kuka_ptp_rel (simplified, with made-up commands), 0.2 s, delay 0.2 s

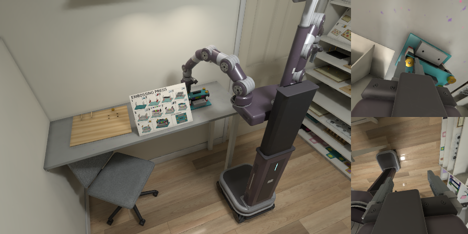R joints 59 -1 22 105 0 55 -59, 230 -469 329, 0 -1 -100, 0 -100 1, 94. L joints 22 48 23 66 0 43 -6, 518 372 115, 1 0 -100, 27 -96 0, 23. Torso joints 901. Base. Camera -843 909 1094, 73 -23 -65, -34 -94 -5

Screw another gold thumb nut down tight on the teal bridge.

L: PTP_REL {A1 0.01, A2 0.00, A3 0.00, A4 -0.01, A5 0.02, A6 0.01, A7 -0.69}
L: GRIP(19.4)
